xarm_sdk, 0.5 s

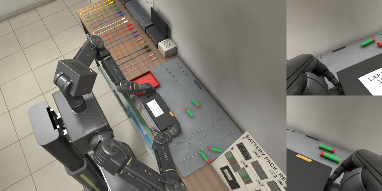R 465 -121 29, 33 42 -84, 94 -2 35, 12, tips 13 22 105, 13 57 105, 6 36 62, -9 33 56, -18 33 50. L 462 124 29, 34 -42 -84, -94 -5 -35, 12, tips 13 -22 104, 13 -56 106, 6 -37 62, -8 -34 55, -18 -33 50. Base. Camera 103 -617 1370, 19 49 -85, 88 -47 -7
right.set_servo_cartesian([465.1, -121.4, 28.8, 157.4, -23.9, 98.2])
right.set_gripper_position(127)
right.move_thumb(12.6, 21.9, 104.6)
right.move_index(12.9, 56.6, 105.5)
right.move_middle(5.6, 36.5, 61.8)
right.move_ring(-8.7, 33.4, 55.6)
right.move_little(-18.1, 32.9, 49.8)
left.set_servo_cartesian([461.8, 124.1, 29.0, -157.4, -24.1, -96.5])
left.set_gripper_position(128)
left.move_thumb(12.9, -21.8, 104.1)
left.move_index(13.0, -56.5, 105.5)
left.move_middle(5.7, -36.6, 62.0)
left.move_ring(-8.3, -33.7, 55.2)
left.move_little(-18.1, -33.0, 49.7)
base.move(0.0, 0.0, 0.0)

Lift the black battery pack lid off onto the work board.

right.set_servo_cartesian([465.3, -105.2, 28.8, 156.3, -23.9, 98.6])
right.set_gripper_position(131)
right.move_thumb(12.6, 21.7, 104.6)
right.move_index(12.9, 56.4, 105.4)
right.move_middle(5.5, 36.4, 61.3)
right.move_ring(-8.7, 33.3, 55.7)
right.move_little(-17.7, 33.0, 48.9)
left.set_servo_cartesian([461.4, 108.4, 28.3, -156.3, -23.8, -97.4])
left.set_gripper_position(125)
left.move_thumb(14.0, -21.7, 104.7)
left.move_index(12.7, -56.3, 104.7)
left.move_middle(5.7, -36.6, 62.1)
left.move_ring(-8.3, -34.3, 55.4)
left.move_little(-17.9, -33.1, 49.7)
base.move(0.0, -0.1, 0.0)
